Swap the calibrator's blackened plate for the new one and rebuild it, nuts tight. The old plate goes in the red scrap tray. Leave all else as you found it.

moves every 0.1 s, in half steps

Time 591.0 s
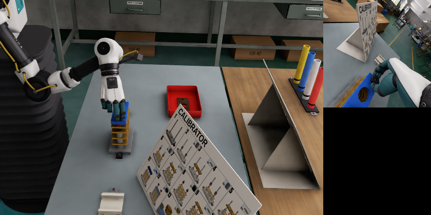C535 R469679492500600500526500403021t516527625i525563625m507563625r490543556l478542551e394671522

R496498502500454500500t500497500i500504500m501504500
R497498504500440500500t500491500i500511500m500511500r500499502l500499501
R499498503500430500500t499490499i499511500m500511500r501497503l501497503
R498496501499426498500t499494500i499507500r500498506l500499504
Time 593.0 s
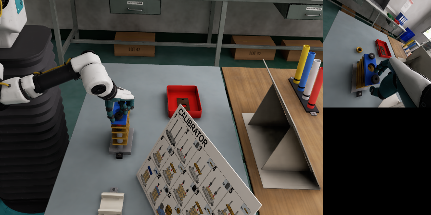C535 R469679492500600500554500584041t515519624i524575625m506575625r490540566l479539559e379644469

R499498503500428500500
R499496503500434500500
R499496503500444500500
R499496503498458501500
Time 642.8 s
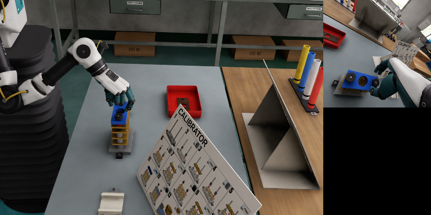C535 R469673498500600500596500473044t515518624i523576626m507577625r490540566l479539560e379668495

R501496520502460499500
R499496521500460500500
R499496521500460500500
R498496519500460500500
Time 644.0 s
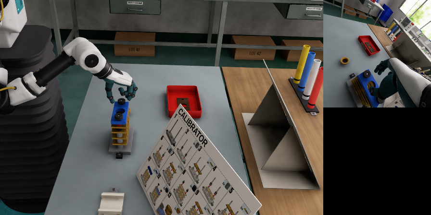C535 R469673508500600500585500552044t515518624i523576626m507577625r490540566l479539560e377656478

R498496519500460500500
R499498521502460499500
R499498521502460499500
R499498521500460500500
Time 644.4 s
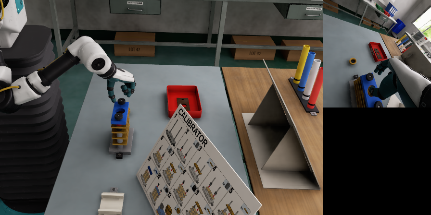C535 R469673512500600500568500573044t515517624i523576626m507577625r490540566l479539560e381655479

R499496521500460500500
R500498518500464500500
R498500514500468500500
R499504512500476500500
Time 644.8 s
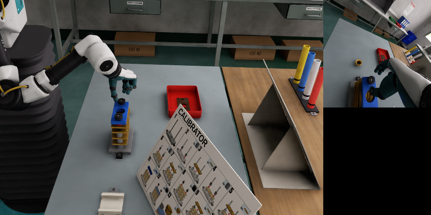C535 R469673515500600500549500587044t515517624i523576626m507577625r490540566l479539560e387656483

R497508508500482500500
R498510505500490500500
hold
hold
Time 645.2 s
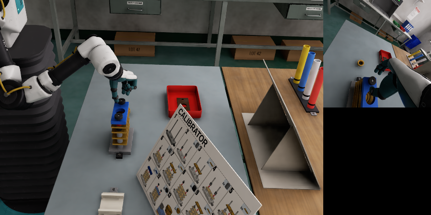C535 R469675515500600500543500590044t515518624i523576626m507577625r490540566l479539560e388657485

hold
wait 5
R499504503
R499510503
R497514504
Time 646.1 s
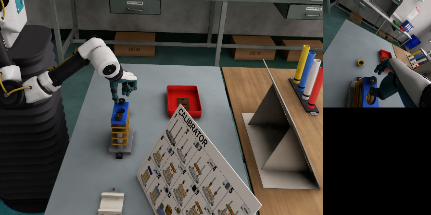C535 R469677515500600500543500590044t515517624i523576626m507577625r490540566l479539560e388657486

R496514502
R496514502
R498514501
hold
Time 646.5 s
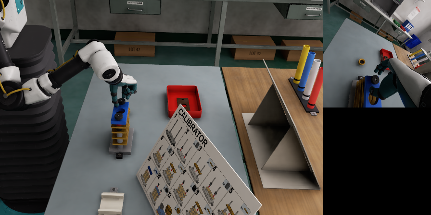C535 R469680515500600500544500590044t515517624i523576626m507577625r490540566l479539560e387659486

hold
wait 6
Rt500504500i500494500m500495500
hold
Rt500504500i500494499m500495500
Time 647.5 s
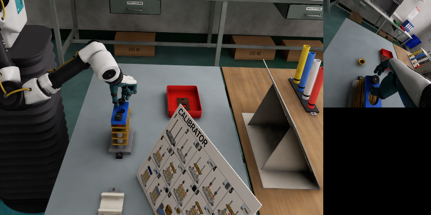C535 R469680515500600500544500590037t515520624i523572626m507573625r490540566l479539560e387659486

Rt500504500i500494500m500495500
Ri500494500m500495500
Rt500504500m500495500
Rt500504500i500494500m500495500
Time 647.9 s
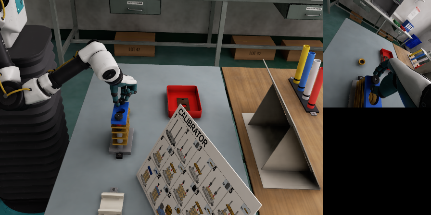C535 R469680515500600500544500590028t515523624i523566626m507568625r490540566l479539560e387659486

Rt500504500i500499500m500495500
Rt499504500m500495500
Rt499501500m500501500
Rt501513496i499490497m499493497r500500499l500500499
Rt503525491i498483495m499487494r500500497l500500497
Rt503528489i498482494m499485493
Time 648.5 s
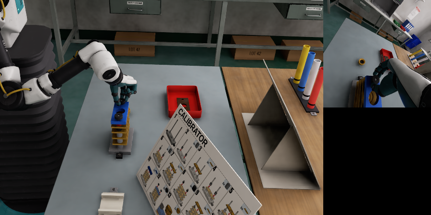C535 R469680515500600500543500590019t515529624i524563626m506564625r490540564l479539558e387659486

Rm499485493r500500497l501500497
Rr500500497l501500498
Rm500486494r500500497l500500498
Rr500500497l500500498
hold
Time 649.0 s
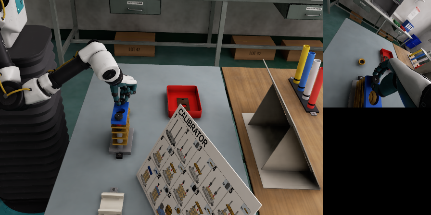C535 R469680515500600500544500590018t515529624i525563626m506563625r490540560l479539554e387659486

Rr500501497l500501498
R496496502500502500500
R497496504500506500500
R499496503500510500500r500501498l500501499
R499496503500514500500t503529489i496482494m499485494
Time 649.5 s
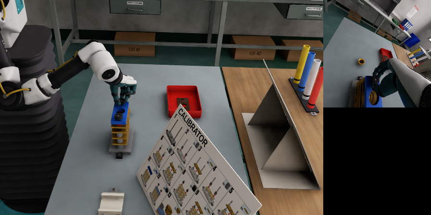C535 R469680515500600501547499588019t515529624i525562625m506563625r490541557l479540552e386659486

R498498501498518501500i496483494l500501499
R498498501498520501500t505531487i496482493m499484493r499501499l500501499
R500498500500518500500t507535485i497480492m499482491
R500496500500514500500t508538482i497478491m499480490r499502499
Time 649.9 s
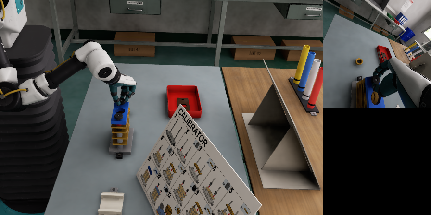C535 R469680515500600501557500582018t512529624i524562626m505564625r490542556l478542551e384660486

R500496500499510498500t509538482
R501496502499508498500r500501500
R497496504500504500500i492478490
hold
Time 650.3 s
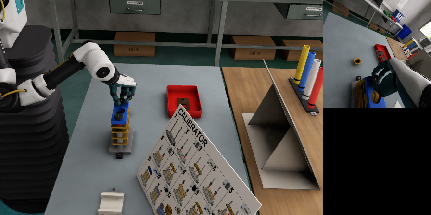C535 R469680515500600501561499579015t513530623i527561626m503560624r490543556l478542551e382660485

hold
hold
hold
hold
Rt511538482m503484492
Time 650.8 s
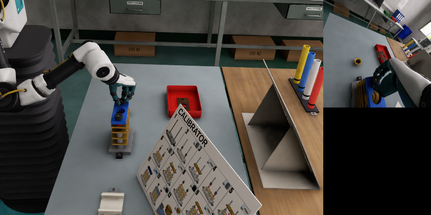C535 R469680515500600501561499580017t512530624i522563626m502561624r490543556l478542551e382660485

R501496502498506501500
R499496503498510501500
R497496504500514500500
R497498504499518498500
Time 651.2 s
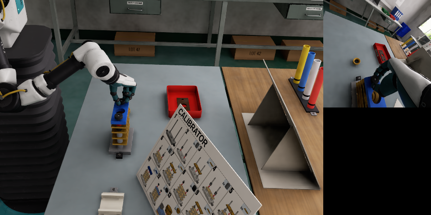C535 R469680515499600500565500576017t513529624i520564626m504560624r490543556l478542551e382660486

R496498502499520498500
R496498502500520500500
R496496502500518500500
R499496503500514500500
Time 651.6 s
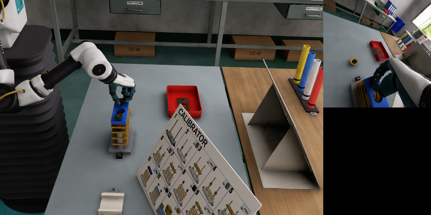C535 R469680515500600501573500568017t511530623i520564626m504561624r490543556l478542551e380662486

hold
R498496501500504500500
hold
hold
R498498501498504501500
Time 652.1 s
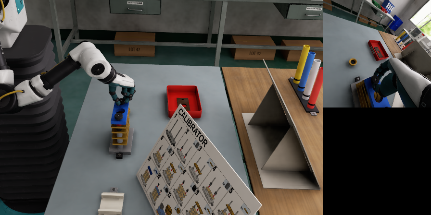C535 R469680515500600501575499566017t510530623i520564626m504561624r490543556l478542551e379662487

R498498501498508501500
R498496501498512501500
R498496501500516500500
R498496501500518500500t514538481
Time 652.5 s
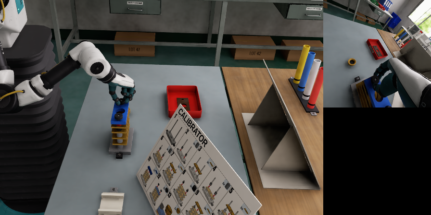C535 R469680515500600501579500561017t510530623i521564626m504561624r490543556l478542551e379663488

R498496501499520498500
R498498501499520498500
R498498501500518500500i499474489m502485493
R499498503498514501500
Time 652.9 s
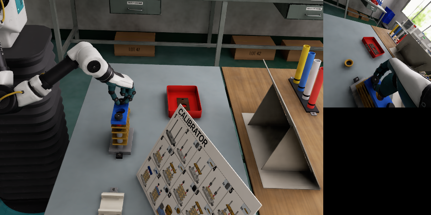C535 R469680515500600501586499551017t510530623i521564626m505561624r490543556l478542551e377665489

R497498504498510501500
hold
Rt515538481
hold
hold
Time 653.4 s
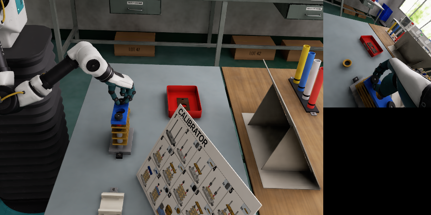C535 R469680515500600500588500548017t511530623i524563626m507562625r490543556l478542551e377666491

R496498504500502500500
R496498504500506500500t516538481i496474488
R496498504501510502500
R496498504501514502500
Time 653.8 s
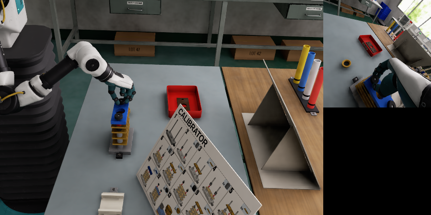C535 R469680515500600500589499545017t511530623i524563626m508562625r490543556l478542551e377666492

R496498506500518500500t517538480i495474488m498483492
R496498506500520500500
R496498506500520500500t519539480i494474488
R496498506501518502500
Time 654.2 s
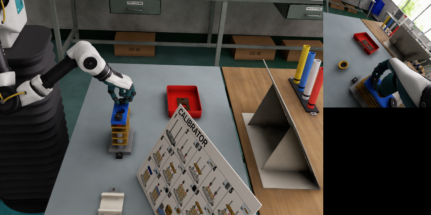C535 R469680515501600500594499533017t512530623i527561625m508562625r490543556l478542551e377668495

R496498506498512501500
R496498504498508501500
hold
Rt516539479i492474487m497482491
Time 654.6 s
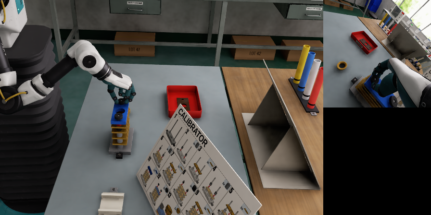C535 R469680515501600500596500529017t514529624i527561625m508563625r490543556l478542551e377670498

R497498504501502502500
hold
Rt515539480i492473487m501486494
R498496505500502500500
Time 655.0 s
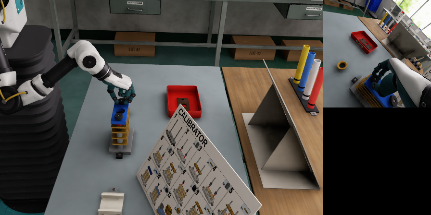C535 R469680515500600500596500529016t515530624i526563626m504560624r490543556l478542551e377670498

R498496505500504500500
R498496505500508500500
R498496505500514500500
R498496505500518500500i494473488m501486493
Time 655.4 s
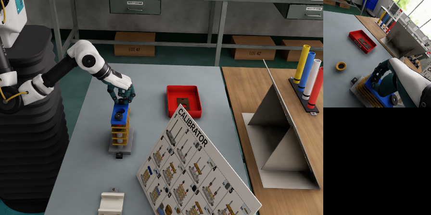C535 R469680515500600500597500524017t516530624i525563626m505560625r490543556l478542551e377670499

R498496505500520500500
R498496505500520500500i494472487
R497496508500518500500i492471486
R497496508500516500500
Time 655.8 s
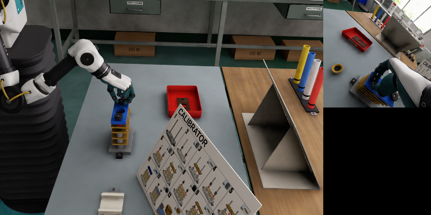C535 R469680514500600500599500512017t516530624i524564626m507560624r490543556l478542551e377673504

R497496508501512502500i496471487
hold
hold
R497496508500504500500
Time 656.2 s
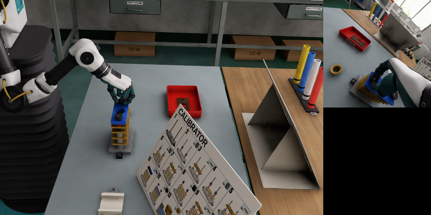C535 R469680514500600500600500508017t516530624i522564626m507560624r490543556l478542551e378673507

R497496508500506500500t515539480i498472488
R495496509500510500500
R496496511500514500500
R497496513502518499500t513538480i501473489m499488494
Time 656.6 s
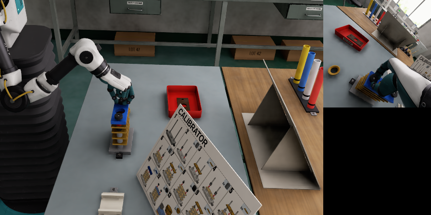C535 R469680514500600499600500501016t517530624i518564626m507559624r490543556l478542551e378674509

R498496514502520499500
R498496514503520501500
R497496517503516501500t503536482i497475490m499490494
R500498518503510501500
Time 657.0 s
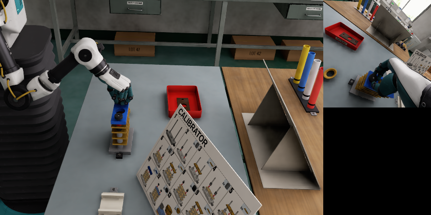C535 R469680513500600499599500489013t515532623i523565626m506554622r490543556l478542551e378676515

R500498518502506499500
hold
R501496515503500501500
hold
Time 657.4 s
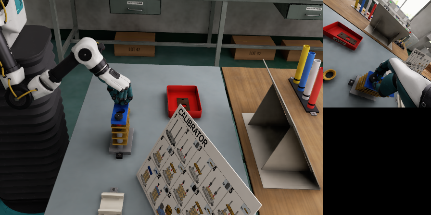C535 R469680513500600499599500486012t512533622i521565626m505555622r490543556l478542551e378676517

hold
R501498515503500501500
R501498515503504501500
R501498515503508501500
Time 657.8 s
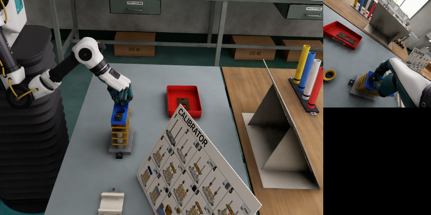C535 R469680513500600499599500484012t512533622i521565626m506555622r490543556l478542551e379676518

R502498517502512499500
R500498518502516499500
R500498518503518501500
R502498517503516501500
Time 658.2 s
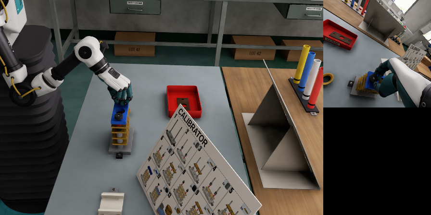C535 R468680513500600499596499473011t510533622i522564626m506556622r490543556l478542551e379677523

R501498515503514501500t509533484
R501498515503510501500
R501496515503506501500
hold
